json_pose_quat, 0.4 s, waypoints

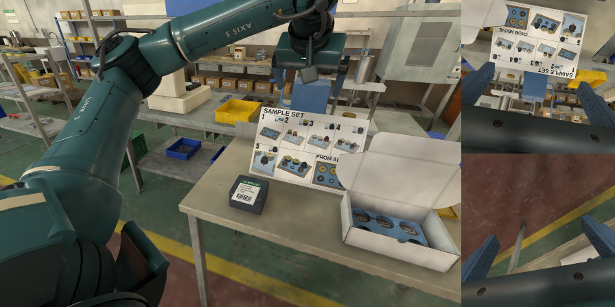R 377 -175 317, 0 0 -100, 0 100 0, 110. L 562 263 456, 60 18 -78, -27 96 0, 110. Base. Head 43 31. Camera 95 61 574, 62 58 -52, 68 -73 0
{"right": {"position": [0.377, -0.175, 0.317], "rotation": [0.000, 0.000, 1.000, 0.000], "gripper": 0.110}, "left": {"position": [0.562, 0.263, 0.456], "rotation": [0.331, -0.130, 0.933, 0.049], "gripper": 0.110}, "base": [0.000, 0.000, 0.000], "head": [0.750, 0.548]}

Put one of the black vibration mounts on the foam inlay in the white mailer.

{"right": {"position": [0.378, -0.175, 0.317]}, "left": {"rotation": [0.328, -0.131, 0.934, 0.048]}, "base": [0.025, -0.031, 0.048]}
